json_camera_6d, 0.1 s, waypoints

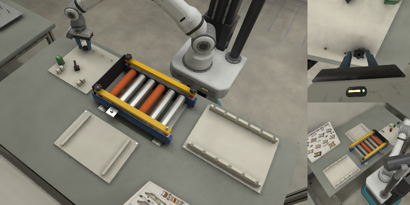R -376 -303 1228, -3 55 83, -98 -20 10, 44. Base. Camera 1722, 2 -54 -84
{"arm": {"position": [-0.376, -0.303, 1.228], "rotation": [-0.218, 0.811, -0.543, -0.976, -0.196, 0.100], "gripper": 0.044}, "base": [0.000, 0.000, 0.000]}

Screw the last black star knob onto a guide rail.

{"arm": {"position": [-0.376, -0.303, 1.229], "rotation": [-0.218, 0.813, -0.540, -0.976, -0.195, 0.101], "gripper": 0.023}, "base": [0.000, 0.000, 0.001]}
